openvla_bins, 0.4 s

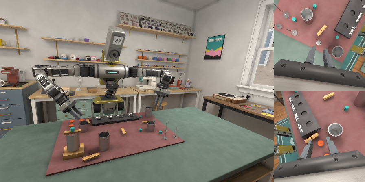R -365 159 800, 62 74 26, 14 23 -96, 43. L 155 99 931, -33 95 0, -61 -21 77, 26. Base. Camera 1269, 6 -97 -22

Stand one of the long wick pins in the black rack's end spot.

128 131 130 128 128 129 107 128 128 128 128 128 128 59 128 128 128
